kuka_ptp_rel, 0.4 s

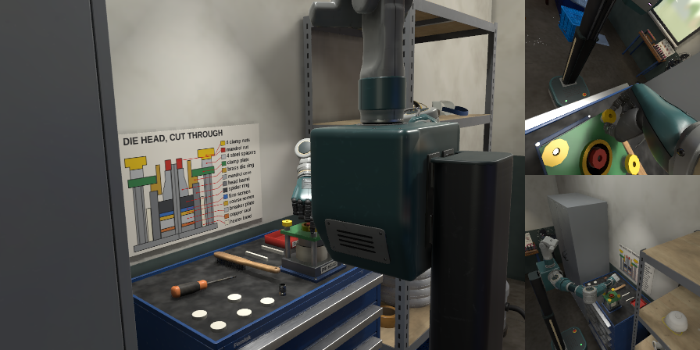R joints 109 69 -120 98 131 -84 -104, 415 -282 155, 0 0 -100, -56 83 0, 11, tips 14 29 124, 15 66 125, 7 43 66, -10 40 59, -21 40 54. Torso joints 848. Base. Camera -296 634 496, 69 -70 -16, -72 -70 -4

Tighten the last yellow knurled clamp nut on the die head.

PTP_REL {A1 1.26, A2 14.94, A3 2.17, A4 13.27, A5 -12.37, A6 21.93, A7 42.22}
GRIP(0.0)
SET_middle({middle_x 0.1, middle_y 1.2, middle_z -2.0})
SET_ring({ring_x -0.4, ring_y 0.9, ring_z -1.2})
SET_little({little_x -0.5, little_y 1.4, little_z -2.4})
